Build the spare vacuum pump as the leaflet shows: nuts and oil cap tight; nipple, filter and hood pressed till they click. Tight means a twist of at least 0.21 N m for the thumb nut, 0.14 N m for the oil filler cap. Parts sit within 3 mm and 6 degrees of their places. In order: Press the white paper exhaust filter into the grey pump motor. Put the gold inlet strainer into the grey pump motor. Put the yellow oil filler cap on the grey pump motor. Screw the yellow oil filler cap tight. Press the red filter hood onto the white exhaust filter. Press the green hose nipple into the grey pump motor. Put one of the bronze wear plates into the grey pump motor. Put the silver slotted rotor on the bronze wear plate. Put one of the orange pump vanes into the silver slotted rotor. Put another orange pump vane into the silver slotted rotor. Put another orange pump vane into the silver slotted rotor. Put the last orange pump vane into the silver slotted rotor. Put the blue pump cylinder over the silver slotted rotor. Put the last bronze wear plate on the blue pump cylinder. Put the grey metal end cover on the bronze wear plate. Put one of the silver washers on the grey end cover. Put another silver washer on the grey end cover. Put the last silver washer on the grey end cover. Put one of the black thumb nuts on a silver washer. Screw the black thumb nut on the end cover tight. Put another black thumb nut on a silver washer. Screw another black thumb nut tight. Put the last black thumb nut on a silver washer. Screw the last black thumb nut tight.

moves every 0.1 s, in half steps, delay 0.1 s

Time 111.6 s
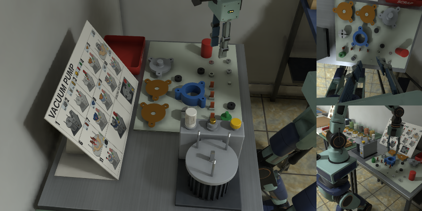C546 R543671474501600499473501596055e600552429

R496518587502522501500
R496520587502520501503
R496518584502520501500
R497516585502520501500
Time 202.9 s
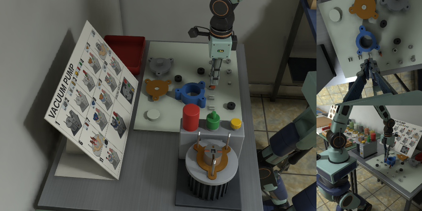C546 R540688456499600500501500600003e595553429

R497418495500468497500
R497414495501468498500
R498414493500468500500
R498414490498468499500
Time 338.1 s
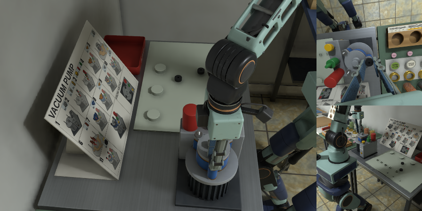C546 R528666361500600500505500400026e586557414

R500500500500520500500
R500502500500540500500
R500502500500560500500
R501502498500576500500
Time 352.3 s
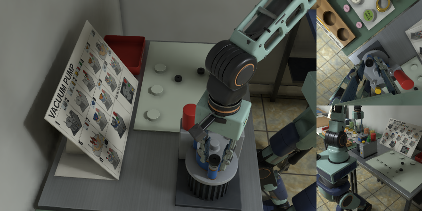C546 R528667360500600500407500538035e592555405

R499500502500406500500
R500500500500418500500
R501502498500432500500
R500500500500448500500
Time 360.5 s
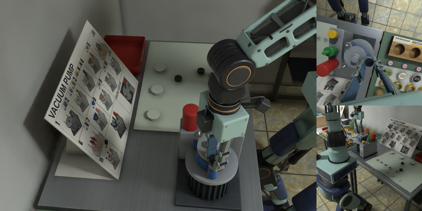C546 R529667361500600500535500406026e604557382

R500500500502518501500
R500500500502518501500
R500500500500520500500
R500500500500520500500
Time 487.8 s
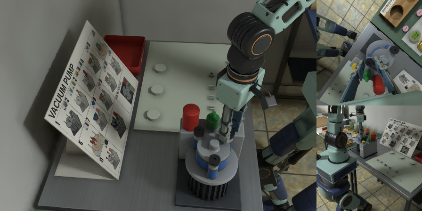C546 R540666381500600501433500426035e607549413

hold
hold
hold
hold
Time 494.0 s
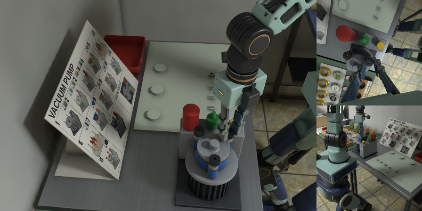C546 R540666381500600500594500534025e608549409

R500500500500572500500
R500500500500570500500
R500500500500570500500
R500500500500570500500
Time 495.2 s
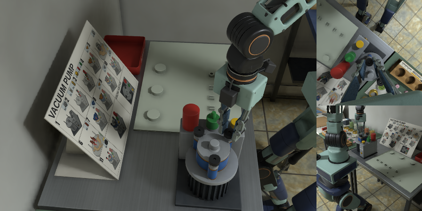C546 R540666381500600500574500433026e609549408

hold
hold
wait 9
R500500500500488500500
R500500500500464500500
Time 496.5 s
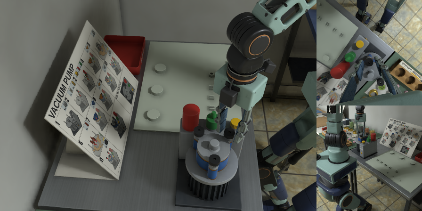C546 R540666381500600500575500434039e609549408

R500500500500446500500
R500500500500438500500
R500500500500438500500
R500500500500440500500
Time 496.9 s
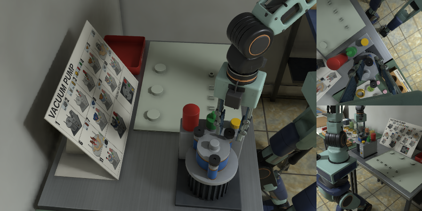C546 R540666381500600500595500469039e609549409

R500500500500440500500
R500500500500438500500
R500500500500440500500
R500500500500440500500
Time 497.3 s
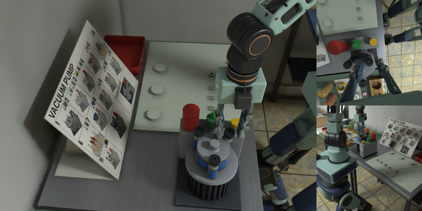C546 R540666381500600500599500515039e609549409

R498500499500440500500
R498500499500440500500
R500500500500440500500
R502500501500438500500
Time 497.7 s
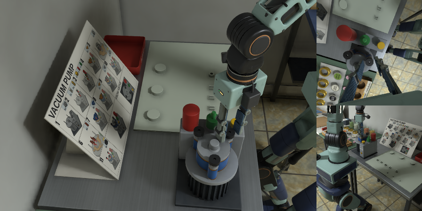C546 R539666381500600500582500557039e608549410

R500500500500438500500
R500500500500438500500
R500500500501440498500
R502500501501440498500
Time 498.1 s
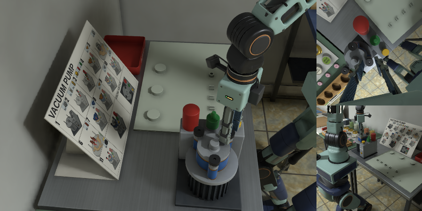C546 R539666381500600500547500588039e608549410

R500500500500440500500
R500500500500438500500
R500500500500438500500
R500500500500440500500
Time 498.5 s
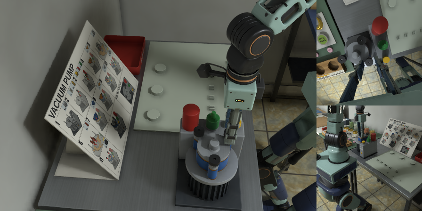C546 R540666380500600500502500600039e608549410

R500500500500440500500
R501500498500438500500
R498500499500438500500
R500500500500440500500
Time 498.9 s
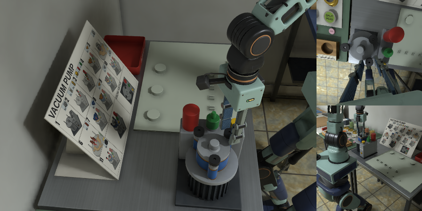C546 R540666380500600500457500590039e608549411

R500500500500440500500
R500500500500452500500
R499500502500476500500
hold
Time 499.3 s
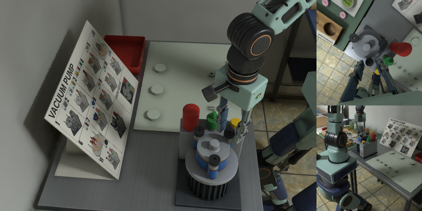C546 R540666380500600500426500567039e608549411

R500500500500500500500
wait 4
R501500498500500500461
hold
R500500500
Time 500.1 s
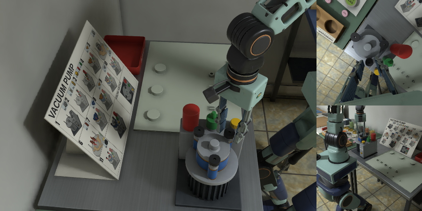C546 R540666380500600500426500567032e608549411

hold
hold
hold
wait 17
R500500500500514500500
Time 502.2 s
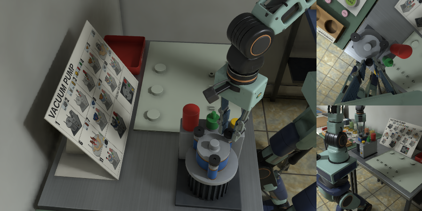C546 R540666380500600500426500567025e608549411

R500500500500546500500
R500500500500570500500
R500500500500578500500
R500500500500578500500
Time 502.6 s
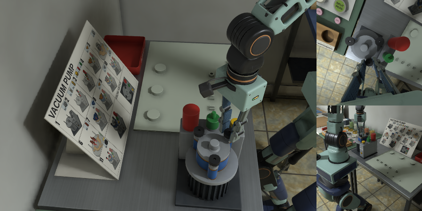C546 R539666380500600500456500590025e608549411

R500500500500578500500
R500500500500580500500
R500500500500582500500
R500500500500582500500
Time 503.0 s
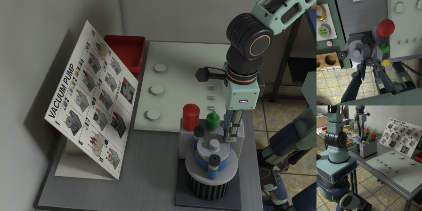C546 R539666381500600500505500600025e608549410

R500500500500570500500
R500500500500548500500
R500500500500480500500
hold
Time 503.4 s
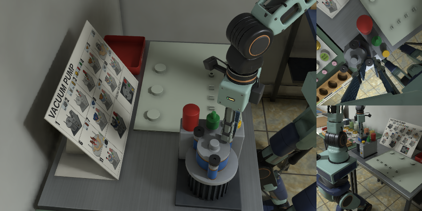C546 R539666381500600500552500585025e608549410

hold
hold
hold
R500500500500500500514
hold
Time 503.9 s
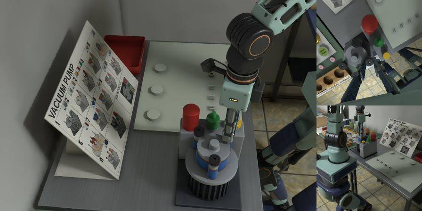C546 R539666381500600500539500592026e608549410

hold
hold
hold
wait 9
R500500500500488500500
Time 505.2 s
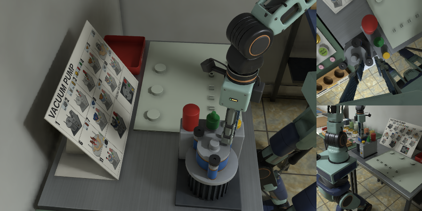C546 R539666381500600500539500592039e608549410

R500500500500464500500
R500500500500446500500
R500500500500440500500
R500500500500438500500
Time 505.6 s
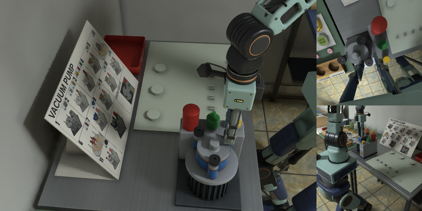C546 R539666381500600500511500599039e608549410

R500500500500440500500
R500500500500438500500
R500500500500440500500
R500500500500440500500
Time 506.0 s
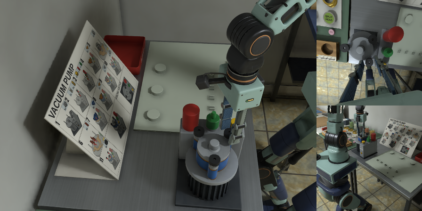C546 R539666380500600500459500591039e608549411

R500500500500450500500
R500500500500474500500
hold
hold
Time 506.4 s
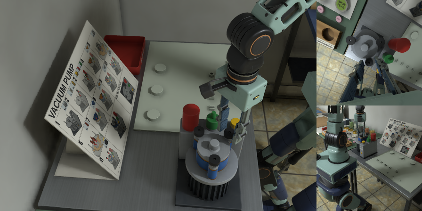C546 R540666380500600500439500579039e608549411

hold
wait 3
R500500500500500500461
hold
hold
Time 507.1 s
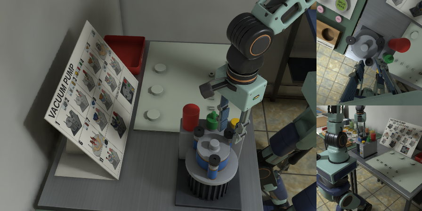C546 R540666380500600500440500580030e608549411

hold
hold
hold
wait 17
R500500500500504500500
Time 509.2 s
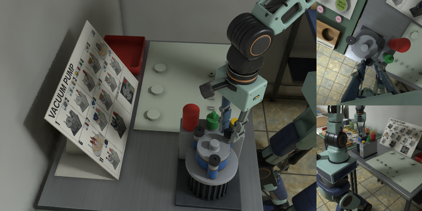C546 R540666380500600500440500580027e608549411

R500500500500512500500
R500500500500520500500
R500500500500522500500
R500500500500522500500
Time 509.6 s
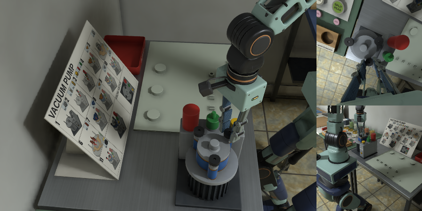C546 R540666380500600500448500585027e608549411

R500500500500522500500
R500500500500522500500
R500500500500522500500
R500500500500520500500
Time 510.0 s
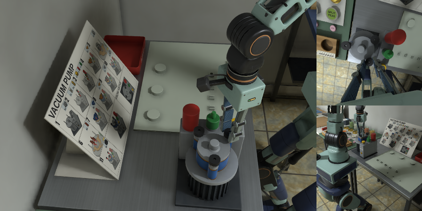C546 R539666380500600500464500593025e608549411

R500500500500522500500
R500500500500498500500
hold
hold
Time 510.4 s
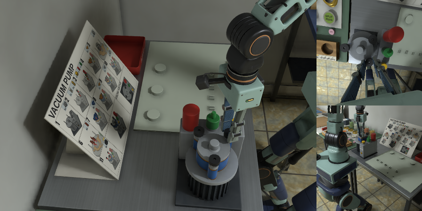C546 R539666380500600500468500595025e608549411

hold
hold
R500500500500498500515
hold
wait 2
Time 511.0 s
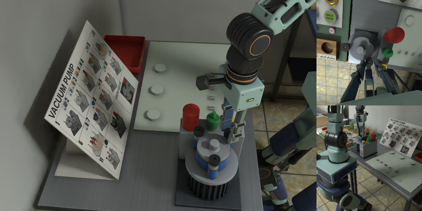C546 R539666380500600500467500594039e608549411

hold
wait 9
R500494500
R500486500
R500474500
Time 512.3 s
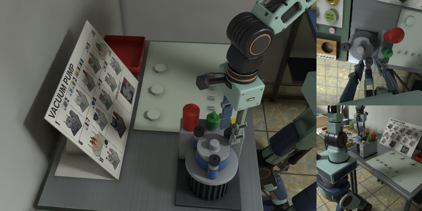C546 R540665380500600500467500594040e608549411

R498464499
R500452500
R503442500500500500527
R504430501
